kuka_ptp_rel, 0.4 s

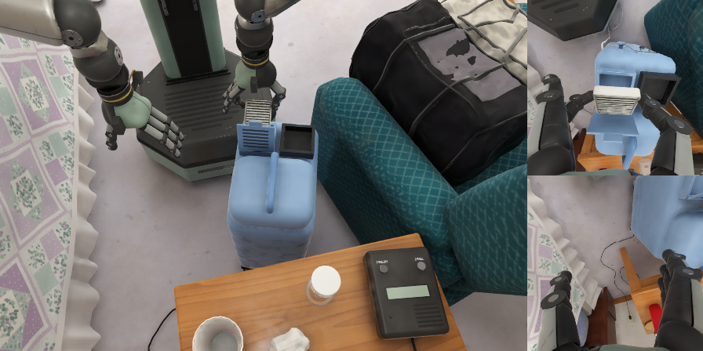R joints 98 32 -108 116 -71 -8 97, 481 -119 157, 14 4 -99, 25 96 7, 126, tips 0 -75 145, 23 74 147, 0 74 147, -23 74 147. L joints 93 35 -117 127 -67 -16 71, 383 150 92, 5 -1 -100, 30 95 0, 60, tips 0 42 145, 23 -84 143, 0 -36 146, -23 -77 145. Torso joints 525. Camera 966 53 879, -44 8 -90, 21 98 -2

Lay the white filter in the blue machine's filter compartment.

L: PTP_REL {A1 -3.78, A2 -1.41, A3 -1.08, A4 -5.32, A5 2.46, A6 -1.59, A7 -4.14}
L: GRIP(45.5)
